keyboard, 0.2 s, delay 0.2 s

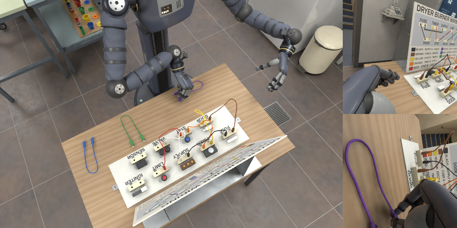R 3 1106 666, -31 84 -44, 82 0 -57, 0, tips 15 36 125, 16 57 127, 6 43 67, -10 42 60, -22 41 54. L 380 991 690, -76 59 -27, -27 9 96, 96, tips 15 12 123, 21 -106 124, 4 -106 125, -13 -107 122, -28 -104 102. Camera 1131, -4 89 46, 100 4 0

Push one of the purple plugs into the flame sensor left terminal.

R> a2 r1 s15 k1 q2 l1
